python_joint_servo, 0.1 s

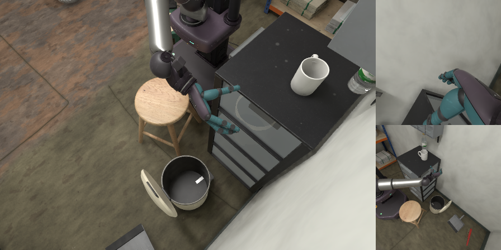R joints -15 42 44 62 42 46 20, 440 560 959, -70 70 -15, 71 64 -31, 96, tips 15 -12 123, 21 106 124, 4 106 125, -13 107 122, -28 104 102. Torso joints 368. Camera 736 711 1565, -25 -32 -91, -72 70 -4
arm.servo_j([-0.257, 0.738, 0.761, 1.083, 0.735, 0.807, 0.345])
arm.gripper.move(0.096)
arm.move_thumb(0.015, -0.012, 0.123)
arm.move_index(0.021, 0.106, 0.124)
arm.move_middle(0.004, 0.106, 0.125)
arm.move_ring(-0.013, 0.107, 0.122)
arm.move_little(-0.028, 0.104, 0.102)
torso.move(0.368)

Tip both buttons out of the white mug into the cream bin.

arm.servo_j([-0.293, 0.780, 0.824, 1.033, 0.722, 0.874, 0.218])
arm.move_index(0.021, 0.107, 0.124)
